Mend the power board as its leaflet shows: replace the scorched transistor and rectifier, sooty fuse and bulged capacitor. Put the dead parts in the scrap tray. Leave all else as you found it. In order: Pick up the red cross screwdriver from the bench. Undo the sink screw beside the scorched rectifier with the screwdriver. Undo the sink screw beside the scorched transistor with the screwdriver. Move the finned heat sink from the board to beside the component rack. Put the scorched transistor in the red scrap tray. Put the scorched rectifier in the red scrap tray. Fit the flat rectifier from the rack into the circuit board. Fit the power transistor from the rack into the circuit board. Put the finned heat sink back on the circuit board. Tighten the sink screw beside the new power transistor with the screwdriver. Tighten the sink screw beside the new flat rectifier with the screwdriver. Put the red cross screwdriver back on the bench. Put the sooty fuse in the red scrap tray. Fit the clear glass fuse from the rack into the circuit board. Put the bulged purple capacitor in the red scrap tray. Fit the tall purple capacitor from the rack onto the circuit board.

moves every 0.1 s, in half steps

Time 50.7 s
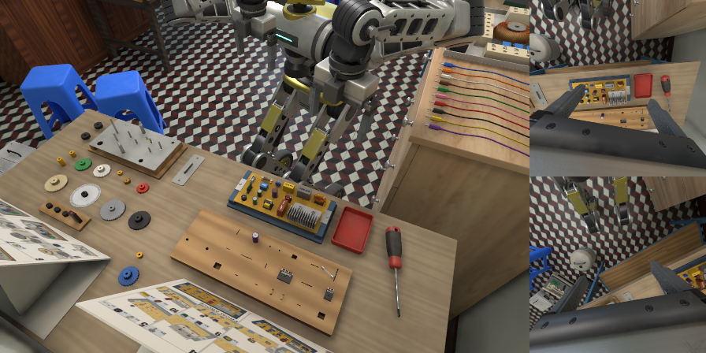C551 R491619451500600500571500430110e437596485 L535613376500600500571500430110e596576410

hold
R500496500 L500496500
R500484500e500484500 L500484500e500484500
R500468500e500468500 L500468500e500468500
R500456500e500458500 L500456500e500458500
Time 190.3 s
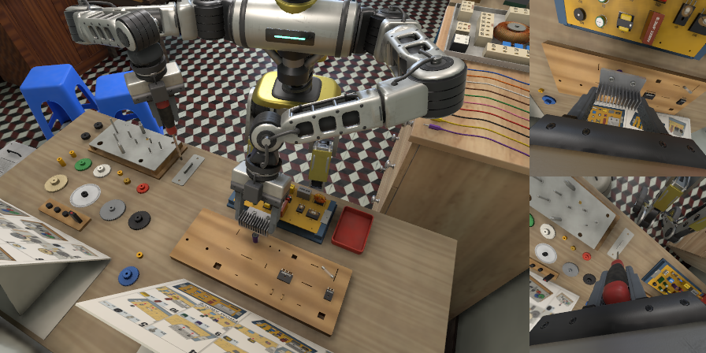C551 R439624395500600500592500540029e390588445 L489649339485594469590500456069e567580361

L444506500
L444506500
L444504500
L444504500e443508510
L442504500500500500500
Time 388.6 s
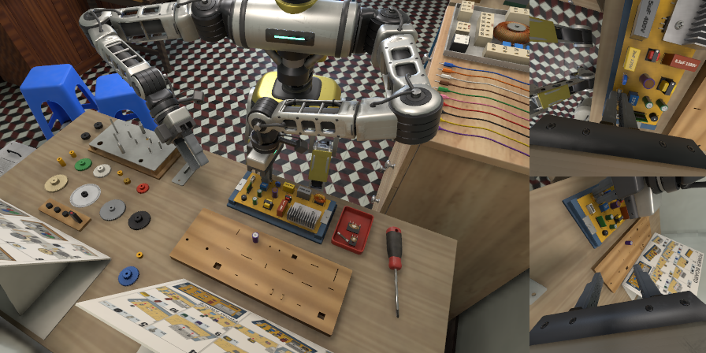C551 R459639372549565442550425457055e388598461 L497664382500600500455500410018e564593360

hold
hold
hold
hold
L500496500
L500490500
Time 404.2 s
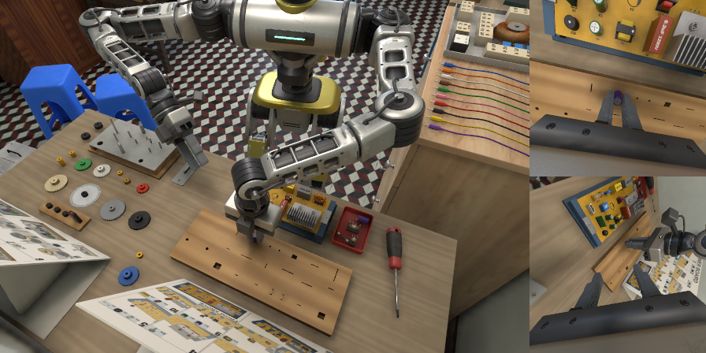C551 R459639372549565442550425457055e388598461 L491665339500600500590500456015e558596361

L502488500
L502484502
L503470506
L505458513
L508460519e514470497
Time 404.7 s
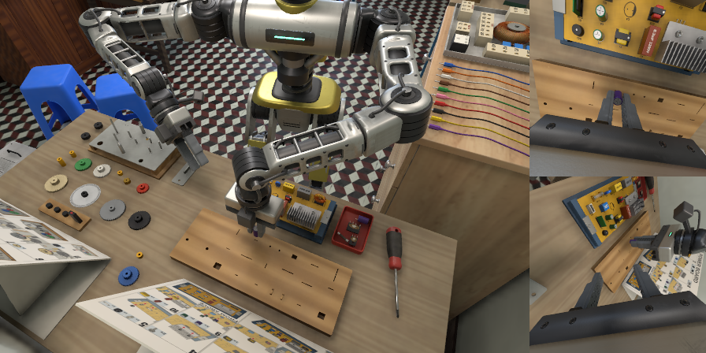C551 R459639372549565442550425457055e388598461 L491658341500600500590500456015e560592361

Re500504500 L511470527
L514484536e522482498
L516496544
L517494546
L517502548
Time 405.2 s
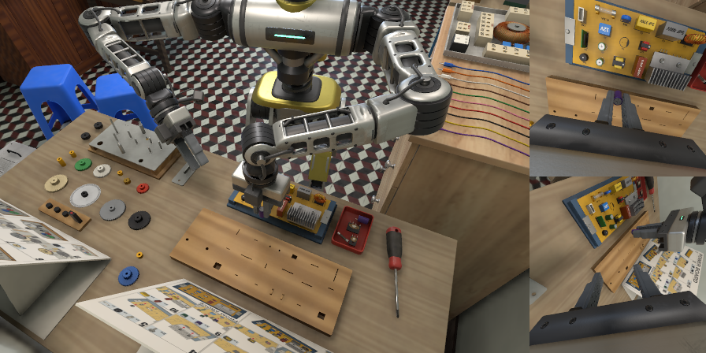C551 R459639372549565442550425457055e388597461 L495654351500600500590500456015e566588360

L517500548
L515500550
L517500550
L519504548
L519508546e514494501
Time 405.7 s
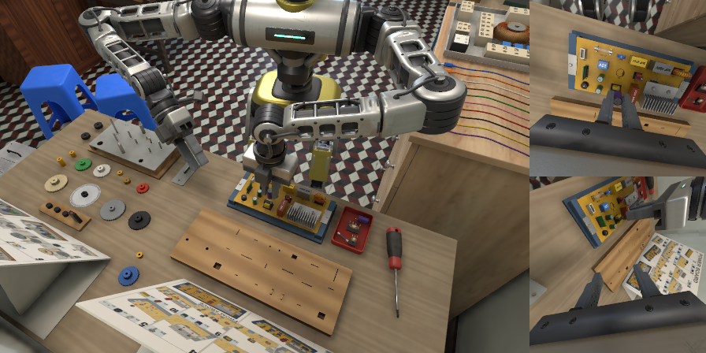C551 R459639372549565442550425457055e388598461 L500654364499600500590500456015e572587360

L519510546
L513504529
hold
hold
hold
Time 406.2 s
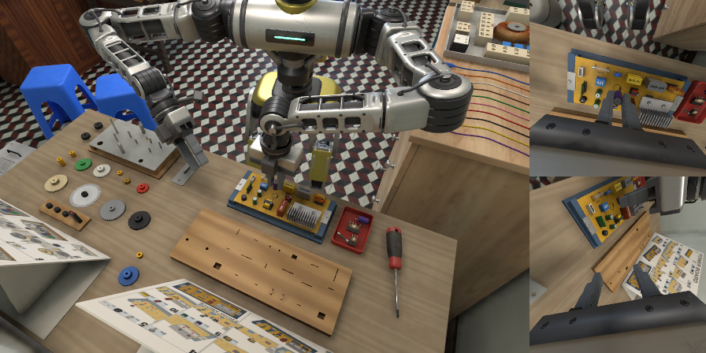C551 R459639372549565442550425457055e388598461 L503655370500600500590500456015e573587360

L498510500
L498518498
L498520498
L500520498
L500516498
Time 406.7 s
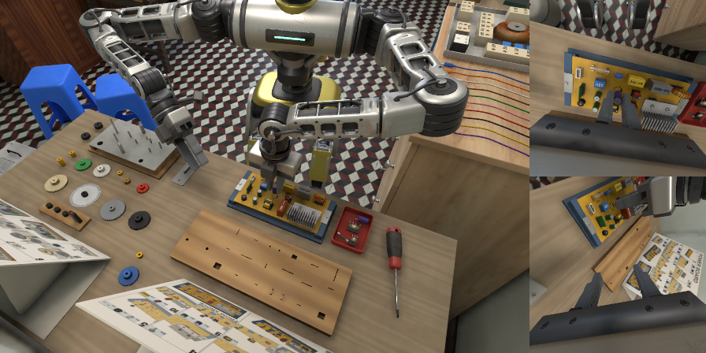C551 R459639372549565442550425457055e388598461 L503659370500600500590500456015e573589360

L500512500
hold
hold
hold
L500502498
hold
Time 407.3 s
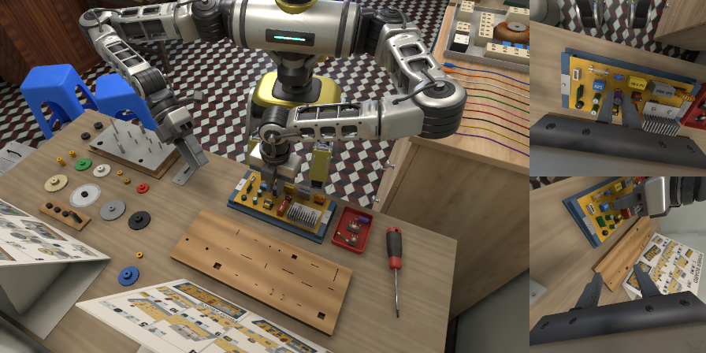C551 R459639372549565442550425457055e388598461 L503661370500600500590500456015e572590360

L500502500
hold
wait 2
L498502500
hold
L500504502
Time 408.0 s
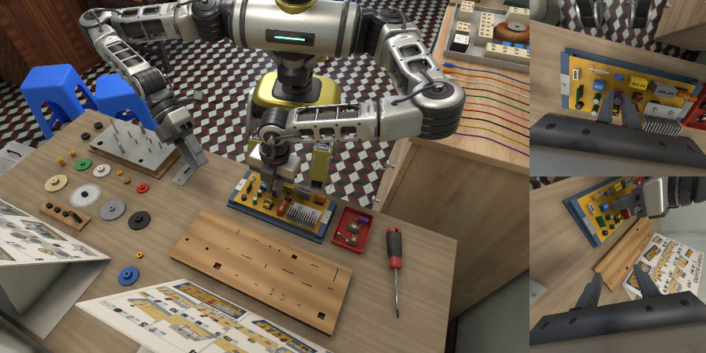C551 R459639372549565442550425457055e388598461 L502662370500600500590500456015e572590360

hold
L500504500
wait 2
L502502500
L502502498
hold
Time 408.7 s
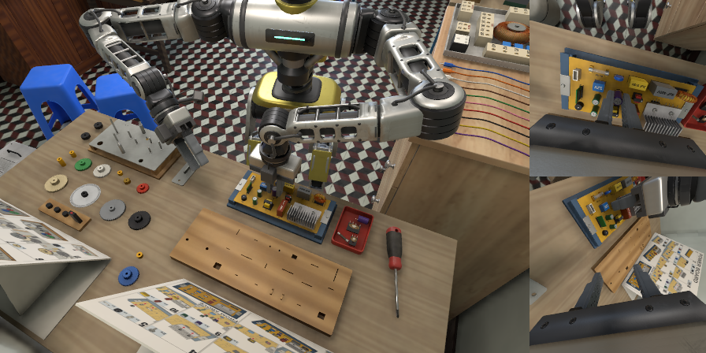C551 R459639372549565442550425457055e388598461 L503662370500600500590500456015e572591360

hold
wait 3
L500502500
L500504500
L500506500
L500506500
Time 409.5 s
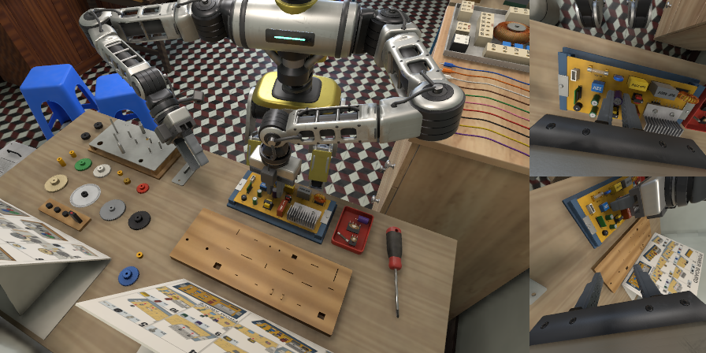C551 R459639372549565442550425457055e388598461 L503663370500600500590500456015e572591360

L500506500
L500506500
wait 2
L500506500500500500514
L500504500500500500512
L500502500
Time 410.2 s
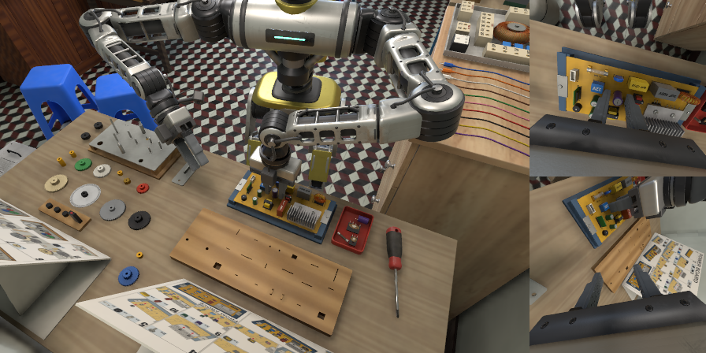C551 R459639372549565442550425457055e388598461 L503663370500600500590500456027e572591360

L500496500
L500486502
L500476502
L500466500
L500464498
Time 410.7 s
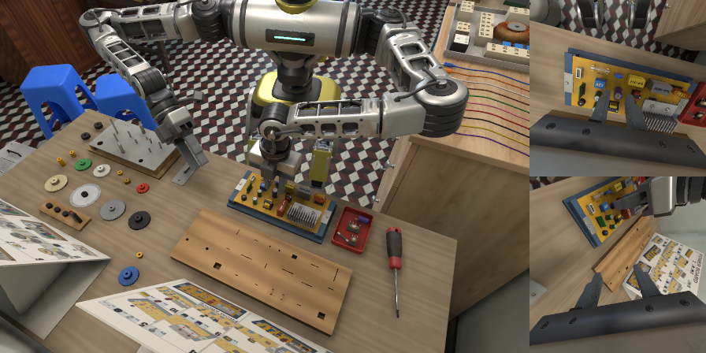C551 R459639372549565442550425457055e388598461 L503658370499600500590501456027e573589360

L500476500
hold
hold
hold
R498496502502500502540 L506486499500500500540
R496490504502500504540 L513472495500500500540
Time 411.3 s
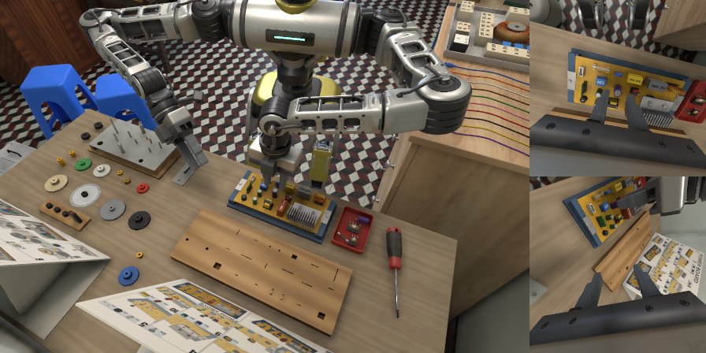C551 R459639373548566442551425457067e388598461 L503655370500600500590500456044e574587360

R495482506502500504540 L523460492500500500540e526472505
R493478507502500504515 L535454490498500500540
R493476507502500504500 L544454484498500500538
R491476507503500506500 L548458481498500500500
R491476505503500506500 L554462479498500500500
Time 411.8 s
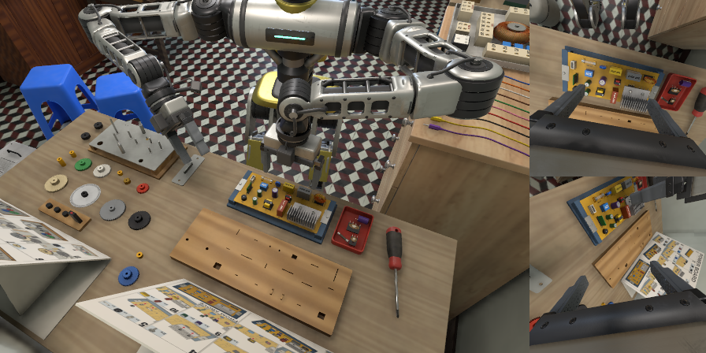C551 R457633374545569444554429455110e388596463 L513643366499600499590500456110e585581362

R491476507503500506500 L557464478498500502500
R491476509503500506500 L559470478498500502500
R489474507502500504500 L561472476
R491474507502500504500 L561472476498500500500
R491474507503500506500 L559470476496500500500e555488530
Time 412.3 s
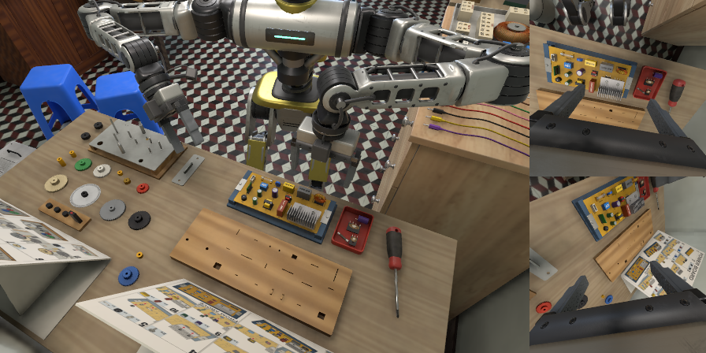C551 R454627376542572445557432454110e388594464 L527635360498600497590501456110e602579368

R491476507503500506500 L561468478
R491476507504500504500 L561466478498500502500
R491476507504500504500 L561468476498500502500
R491476507501500506500 L559470474
R491476507501500506500 L557470476498500500500
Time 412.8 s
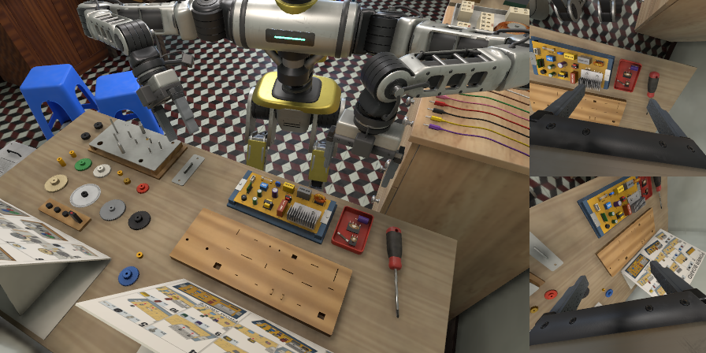C551 R452619379537576447561437452110e388593463 L545626353497600494590500456110e615578377

R491476507503500506500 L557470478496500502500
R493480505 L548476481
R496486504502500502500 L536484486
L519492494
L506496499
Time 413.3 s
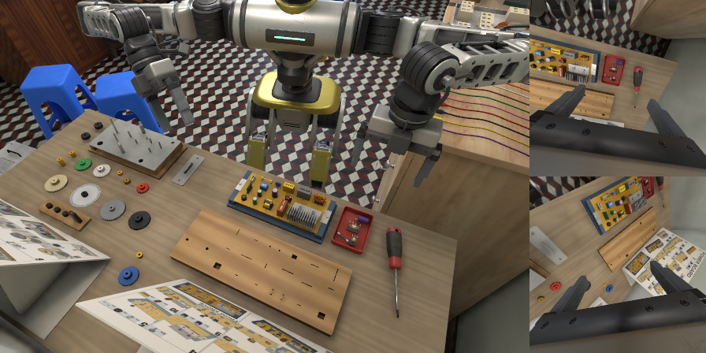C551 R450615380535579449563440451110e388592462 L556620349496600493590501456110e622579383

hold
hold
hold
hold
hold
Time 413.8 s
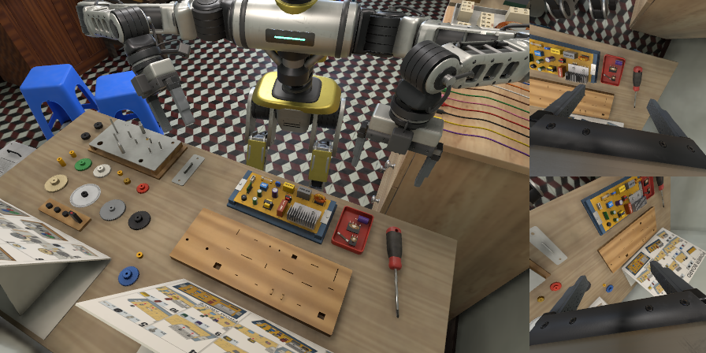C551 R450615380535579449563440451110e388592462 L556620349496600493590500456110e622579383

hold
hold
hold
hold
hold
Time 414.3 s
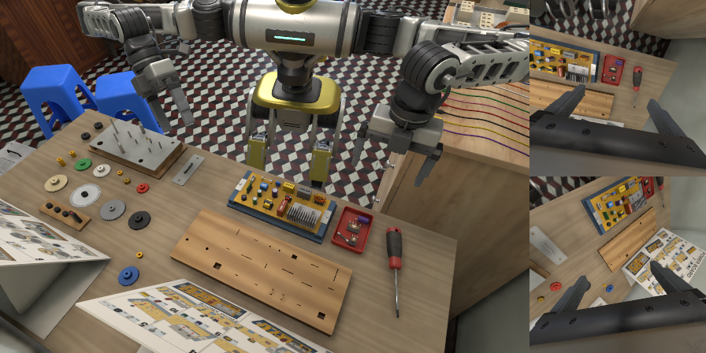C551 R450615380535579449563440451110e388592462 L556620349496600493590500456110e622579383

done
